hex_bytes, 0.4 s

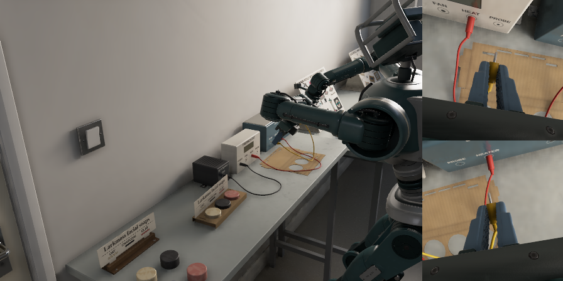R 361 615 1718, -36 90 24, 57 0 82, 11. L 243 649 1575, -43 85 30, 57 0 82, 11. Base. Camera 1604, -2 37 93, 100 4 0

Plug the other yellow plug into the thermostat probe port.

7EA7C9939800800800FFE7F97F99B3800800800FFF800800800
